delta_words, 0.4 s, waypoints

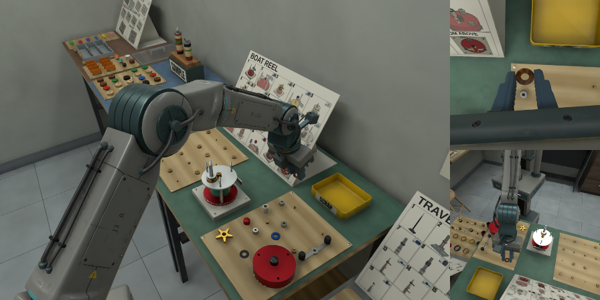R 161 627 706, 28 94 22, 62 0 -78, 23. Camera 731, -3 61 79, 100 5 0

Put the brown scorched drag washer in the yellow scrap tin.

R right 112 down 42 near 4 tipaway 2 ccw 4 tipright 3 close 9
